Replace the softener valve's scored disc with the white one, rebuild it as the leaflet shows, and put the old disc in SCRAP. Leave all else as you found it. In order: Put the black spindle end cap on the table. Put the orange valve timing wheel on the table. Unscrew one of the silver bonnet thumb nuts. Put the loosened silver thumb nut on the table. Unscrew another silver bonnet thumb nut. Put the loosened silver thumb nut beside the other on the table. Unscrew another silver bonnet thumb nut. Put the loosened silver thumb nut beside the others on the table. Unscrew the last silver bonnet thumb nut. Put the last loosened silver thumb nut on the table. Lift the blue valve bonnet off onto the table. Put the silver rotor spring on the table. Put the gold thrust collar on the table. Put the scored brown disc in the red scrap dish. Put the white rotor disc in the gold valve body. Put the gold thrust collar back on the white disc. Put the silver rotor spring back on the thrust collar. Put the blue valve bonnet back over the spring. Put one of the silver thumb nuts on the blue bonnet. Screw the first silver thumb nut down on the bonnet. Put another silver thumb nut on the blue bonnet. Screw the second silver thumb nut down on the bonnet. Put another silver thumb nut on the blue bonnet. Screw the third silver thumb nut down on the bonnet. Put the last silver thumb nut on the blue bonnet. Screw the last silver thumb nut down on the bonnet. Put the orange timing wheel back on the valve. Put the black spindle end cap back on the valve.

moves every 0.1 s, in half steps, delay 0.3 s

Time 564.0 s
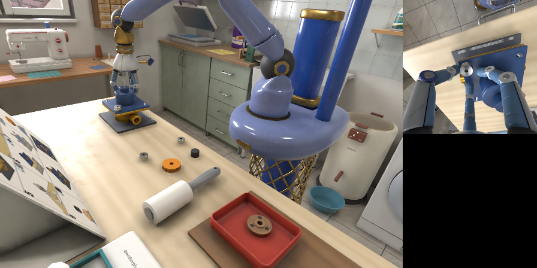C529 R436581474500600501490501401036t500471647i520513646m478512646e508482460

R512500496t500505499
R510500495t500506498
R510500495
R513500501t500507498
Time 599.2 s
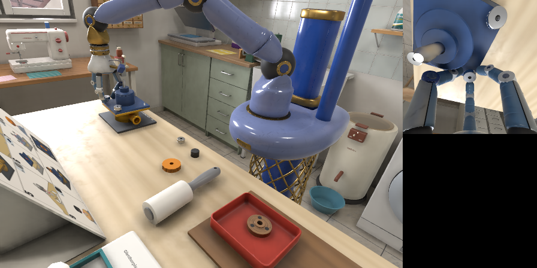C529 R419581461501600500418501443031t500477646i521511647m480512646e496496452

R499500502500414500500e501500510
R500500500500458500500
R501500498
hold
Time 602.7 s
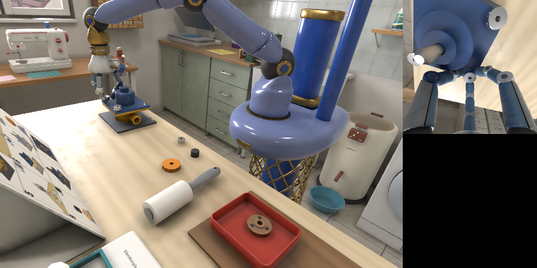C529 R419581461501600500414501449032t500476646i520511646m479512647e496496451

R500498500500430500500
R500498500500424500500t500499501
R500498500500460500500
hold
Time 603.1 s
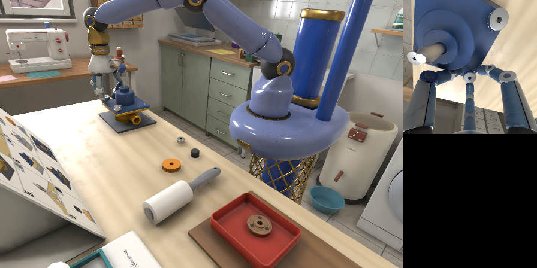C529 R419581461501600500422501437035t500475646i522513647m478513647e496496452

R500500500
R500500500500500500500
hold
hold
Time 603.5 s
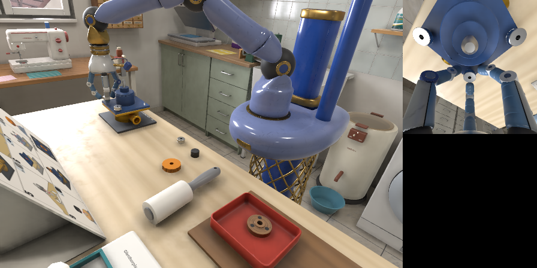C529 R418581461501600500442501418036t500474647i522513647m478513647e496496453

R509500496
R517500492
R518500490
R515500491
R511500498
R504500505m506498499
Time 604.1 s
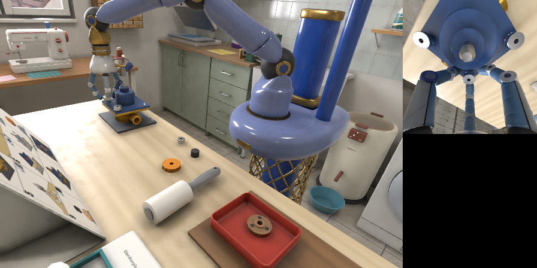C529 R421581460500600500442501419038t500474647i522513647m475513647e498493453

R499500509m508497498
R501500510m509496498
R502500511m508495498
R504500512m508493498
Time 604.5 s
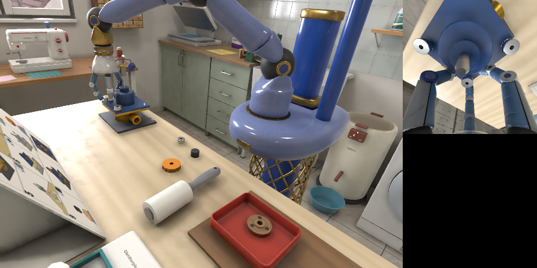C529 R422581460500600500442500418040t500474647i522513647m473516648e499492453

R507502511m508491497
R507500511
R500500514m509489496
R493500519m509488496
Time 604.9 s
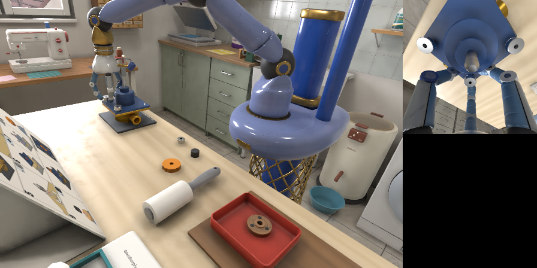C529 R422581461500600500442500418039t500474647i522513647m475519648e499492454

R487500520m509490496
R485500516m505495498
R488500504m497503501
R492500495m495506503
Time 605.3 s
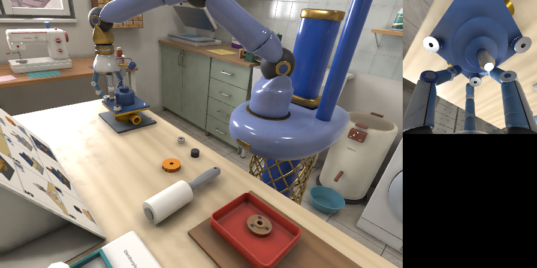C529 R421581465501600500442501419033t500474647i522513647m481509645e497494455

R491500492m495506502
R491500492i496502499m497503501
R489500491i495503499
R488500493i494503499
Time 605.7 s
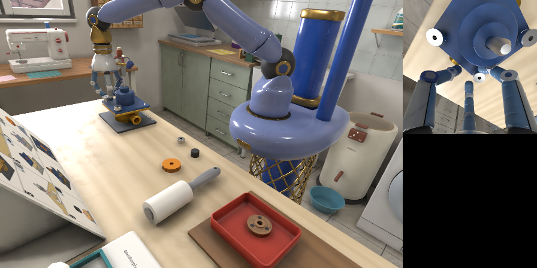C529 R419581465501600500442501418035t500474647i526511647m480511646e496496455

R488500497i493503499
R486500500i492503499
R486500503i491502498
R489500502i491500498
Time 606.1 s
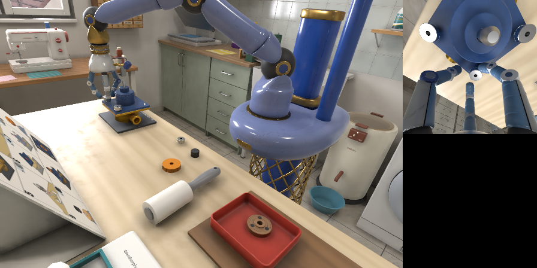C529 R417581463501600500442501418038t500474647i527512647m478513646e495498455

R492500495i491497497
R496500483i493496498
R499500476
R499498476i503498501
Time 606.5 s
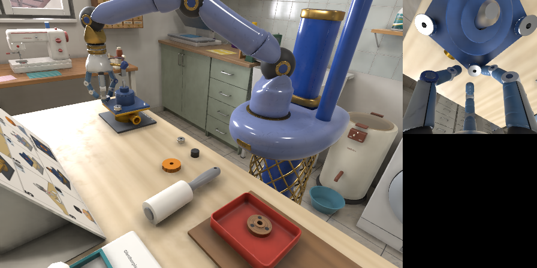C529 R414581463501600500442501419036t500474647i520517646m478513646e493501455

R503500488i506499501
R509500494t500502499i506499501
R513500494t500503499
R513500494t500504498
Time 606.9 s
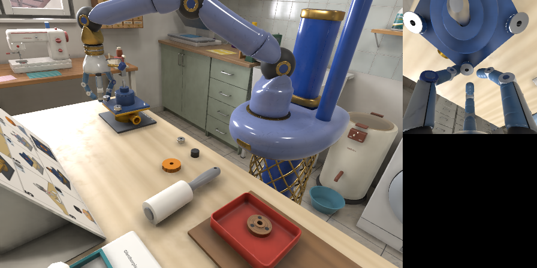C529 R414581459501600501442501419035t500471648i518513646m478513646e493500453

R511500493t500505498
R509498489t500505498
R509498486t500505498
R507498485t500506498
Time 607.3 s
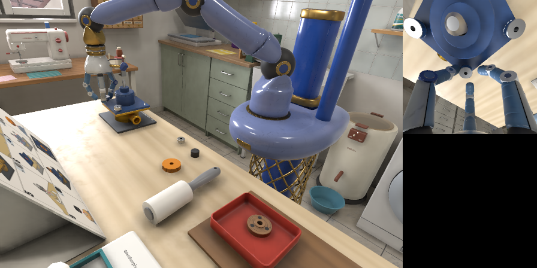C529 R416581459501600501442501418037t500471647i522513646m478513646e495498453

R504500486t500507498
R503500488t500508498
R509498496
R516498505t500508498
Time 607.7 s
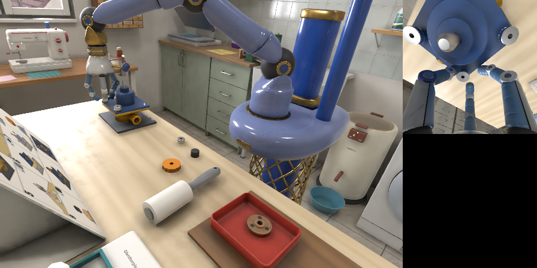C529 R418581457501600501442501419037t500471647i522513646m478513646e496496452

R519498512t500506498
R518500513t500502499
R509500513t500497501
R501500513t500495502
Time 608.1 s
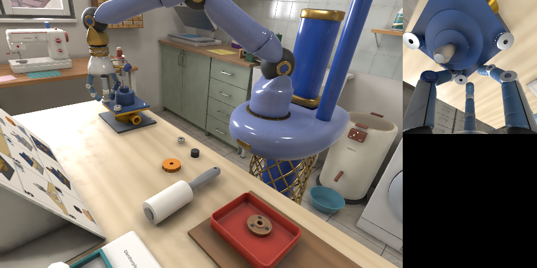C529 R421581457501600500442501419033t500478645i522513646m478513646e498493452

R500500512m500495500
R501502513m500494500
R503502514m501493499
R505502515
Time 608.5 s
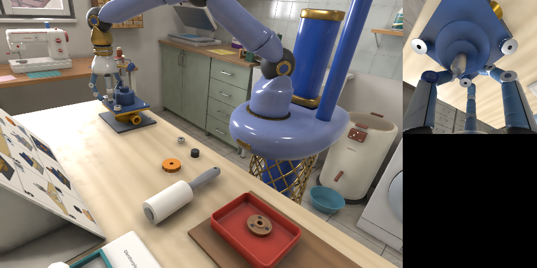C529 R422581459500600500442500418037t500475646i522513646m478518647e499492453

R506500513m502491498
R506500513m504489498
R500502514m505488497
R492500516m507490497
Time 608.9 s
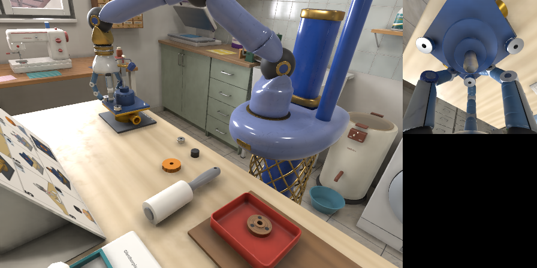C529 R422581461500600500442500418039t500474647i522513646m475519648e499492454

R485500516
R483500515m501503500
R489500507m499506501
R493500496
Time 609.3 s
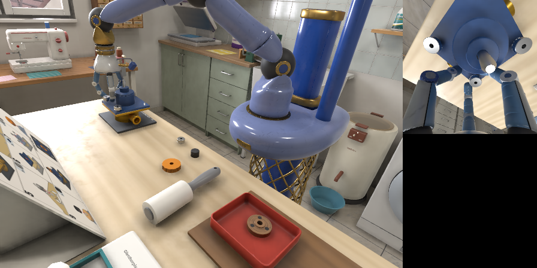C529 R421581464501600500442501419033t500474647i522513646m478507645e497494455

R492500490i497501500m498503501
R490500489i496502500
R490500494i495502500
R489500495i494503499
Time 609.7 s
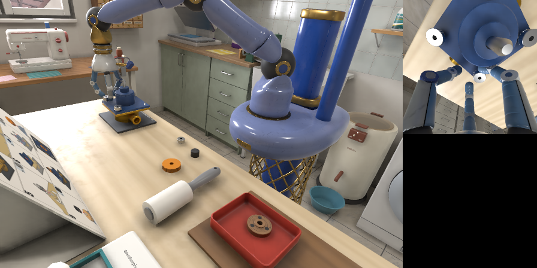C529 R419581465501600500442501419036t500474647i526512647m479512646e496496456

R488500497i492503499
R485500498
R486500503i491501498
R488500504i491499497
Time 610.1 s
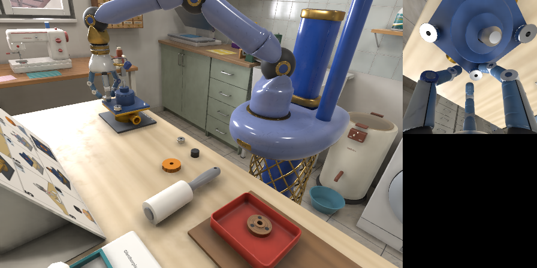C529 R417581464501600500442501418038t500474647i527512648m478513646e495498455

R493500493i492496497
R495500482i493496498
R498500477i496496498
R501500477i503498501
